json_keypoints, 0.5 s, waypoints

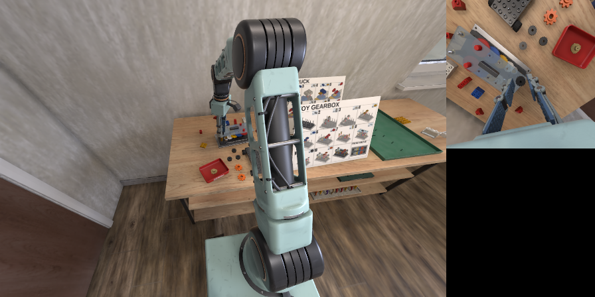R 572 52 99, 0 0 -100, -88 48 0, 34. Base. Head -8 48. Camera -2 124 604, 66 -9 -74, -14 -99 0
{"arm": {"points": [572.1, 51.9, 218.8, 595.9, 38.9, 98.8, 548.0, 64.8, 98.9]}, "base": [0.0, 0.0, 0.000], "head": [-0.138, 0.836]}

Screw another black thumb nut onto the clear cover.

{"arm": {"points": [572.2, 51.9, 218.8, 595.5, 39.1, 98.8, 548.7, 64.6, 98.8]}, "head": [-0.136, 0.834]}
